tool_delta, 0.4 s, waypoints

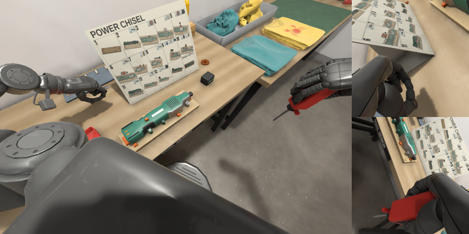R 369 286 215, 3 98 21, -96 -3 27, 34, tips 6 20 124, 23 67 126, 5 72 127, -13 60 122, -28 61 108. L -339 404 317, 0 100 10, -75 7 -66, 0, tips 18 -40 106, 20 -51 107, 7 -43 67, -10 -40 60, -21 -39 53. Base. Head 26 57. Camera 466, -3 87 48, 100 3 0

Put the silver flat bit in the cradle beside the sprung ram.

R499501499500500500485t509541486i497478492m500485496r501495498 L398460549499505468515t500515501i498483500m500500507r500499507l500500506 B500500500
